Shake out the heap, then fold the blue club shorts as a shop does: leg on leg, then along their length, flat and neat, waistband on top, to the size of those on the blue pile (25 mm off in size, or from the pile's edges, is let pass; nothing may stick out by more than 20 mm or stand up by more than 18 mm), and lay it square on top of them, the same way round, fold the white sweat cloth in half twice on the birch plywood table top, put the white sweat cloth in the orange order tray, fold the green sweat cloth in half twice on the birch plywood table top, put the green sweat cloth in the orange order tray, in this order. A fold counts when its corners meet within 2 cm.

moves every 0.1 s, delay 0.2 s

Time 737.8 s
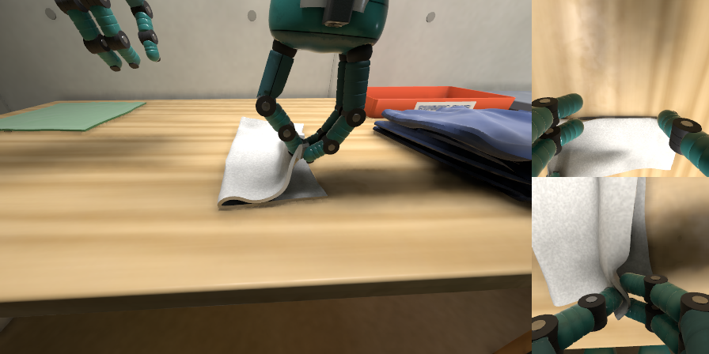C532 R510520300492600500600508496000t500493642i512507645m488508645e589462298 L458499326514599506499494600060t500539646i512462646m488462647e388450282 E500532

hold
R498498501
R496496502
R494493503501499500500
R493491503
R492492503500498500500
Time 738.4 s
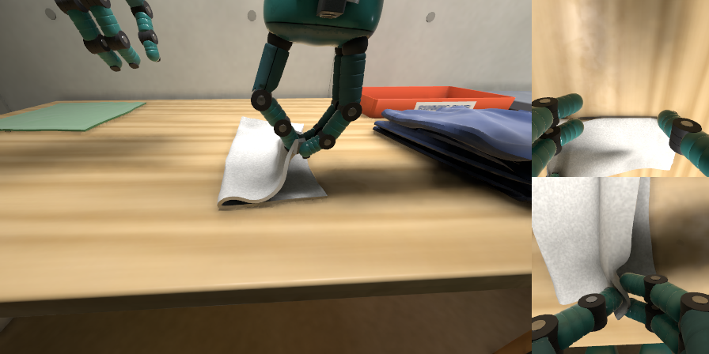C532 R508519300492600500600508496000t500493642i512507645m488508645e587461298 L458499326514599506499494600060t500539646i512462646m488462647e388450282 E500532

R491494503
R491495503500499501500
R491496503500499501500
R490498503
R489500503500499500500
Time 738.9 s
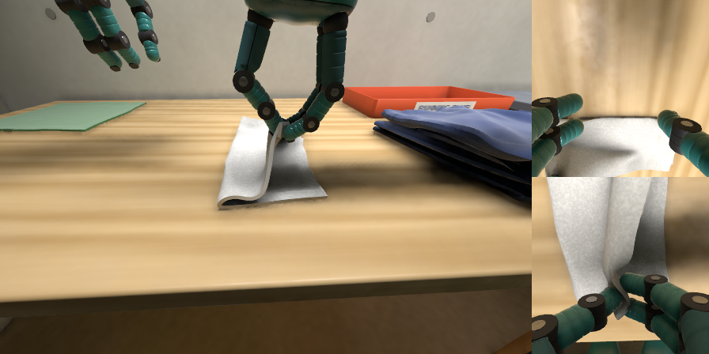C532 R503515302491600500600509499000t500493642i512507645m488508645e583460300 L458499326514599506499494600060t500539646i512462646m488462647e388450282 E500532

R489500503
R489500503501499500500
R491500502
R493500501500499500500
hold
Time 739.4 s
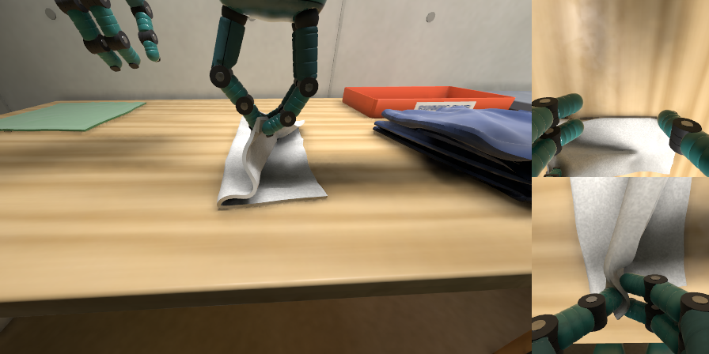C532 R498515304491600500600509501000t500493642i512507645m488508645e577460301 L458499326514599506499494600060t500539646i512462646m488462647e388450282 E500532

R499500500
hold
hold
R501503500
R502506499
R504509498500499500500
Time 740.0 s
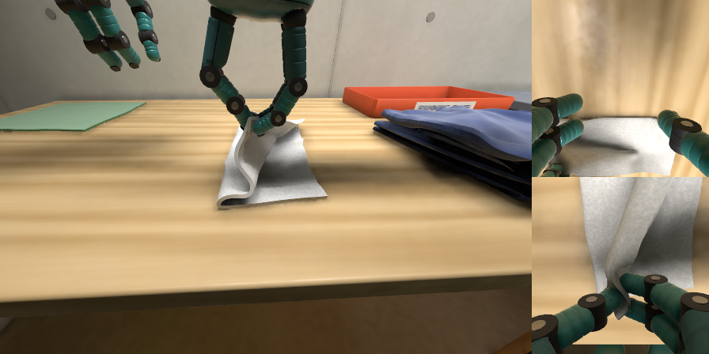C532 R497516304491600500600509502000t500493642i512507645m488508645e577460301 L458499326514599506499494600060t500539646i512462646m488462647e388450282 E500532

R506511498
R507512498500499500500
R508511499
R509509498
R509509497
